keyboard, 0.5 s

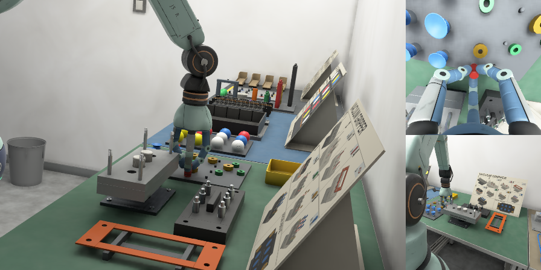R 2 360 1142, -1 100 0, 87 0 -50, 12, tips 0 -12 146, 12 7 146, -13 7 146. Base. Camera 401, 3 24 97, 99 -10 0

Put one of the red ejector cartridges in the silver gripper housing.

> a7 r75 s12 x12
